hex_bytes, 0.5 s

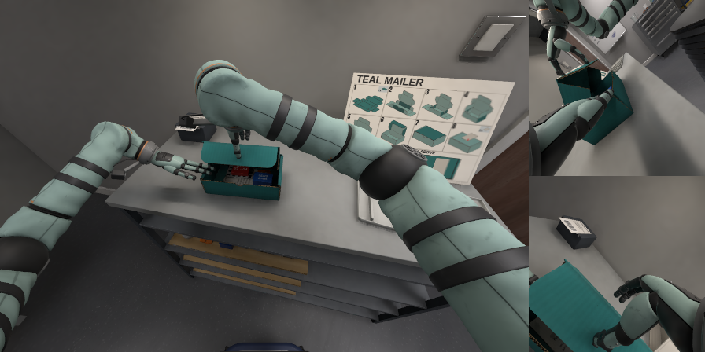R -60 271 380, 1 100 7, 12 -7 99, 61, tips 13 2 104, 18 75 106, 3 76 105. L -236 400 372, 23 97 2, -97 23 -7, 25, tips 47 -87 62, 22 -120 82, 3 -130 85. Base. Head 0 31. Camera 1269, 0 71 70, 100 0 0

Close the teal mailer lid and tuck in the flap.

7F682886E9748137FB45C80380E7FF800800800800800800800800800800800800E108008008008077E87E7808813808800800800800800
